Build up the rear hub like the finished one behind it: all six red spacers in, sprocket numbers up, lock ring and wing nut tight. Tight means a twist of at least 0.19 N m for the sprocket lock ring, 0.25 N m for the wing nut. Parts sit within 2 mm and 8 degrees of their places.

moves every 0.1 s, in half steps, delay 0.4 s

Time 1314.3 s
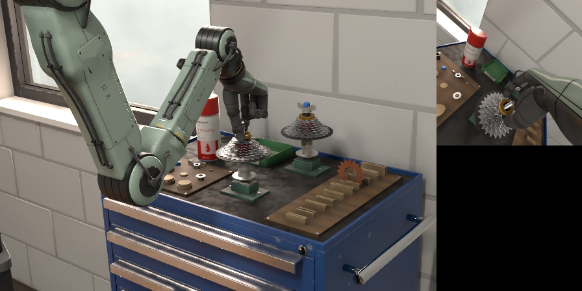C520 R511630641500600501552499586019t502530649i537583650m508553584r486549575e459622555

Rt508505501i495495499
Rt509504500i495496498
Rt510503500i493497498
Rt512503499i492497498
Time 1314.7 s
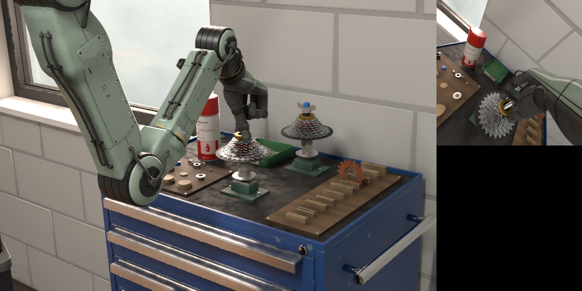C520 R511630640500600501552499586005t498539649i540574650m508554584r486549575e459622555

Rt514504499i491497498
Rt515505498i491496498
Rt514507498i491495498
Rt512508498i492494498
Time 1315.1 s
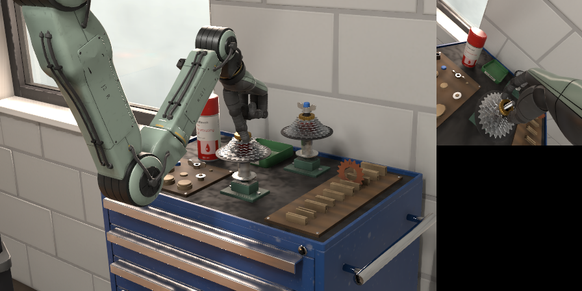C520 R511630641500600501552499586012t503535649i535578650m508553585r486549575e459622555

Rt510509498
Rt504498500i497503500
Rt502496500i500506501
Rt498495500i502506501
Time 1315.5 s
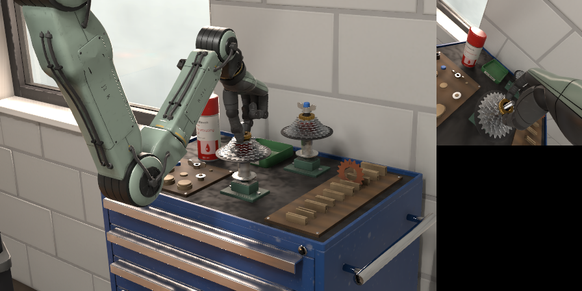C520 R511630640500600501552499586020t515530649i523583649m508553585r486549575e459622555

Rt491499500i510502500
Rt483505500i517495500
Rt480510500i518490500
Rt487511499i512490500
